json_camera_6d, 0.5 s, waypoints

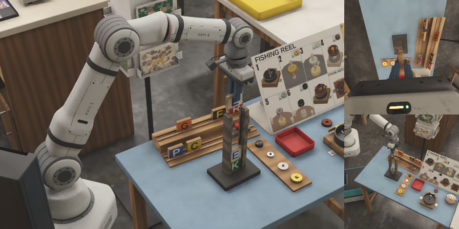R 193 -58 1768, 2 78 62, -54 -52 67, 12. Base. Camera 2177, -3 -78 -63
{"arm": {"position": [0.193, -0.058, 1.768], "rotation": [-0.844, 0.351, -0.405, -0.535, -0.518, 0.668], "gripper": 0.012}, "base": [0.000, 0.000, 0.000]}

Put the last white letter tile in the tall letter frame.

{"arm": {"position": [0.204, 0.004, 1.810], "rotation": [-0.841, 0.358, -0.405, -0.539, -0.509, 0.671], "gripper": 0.000}, "base": [0.000, 0.000, 0.000]}
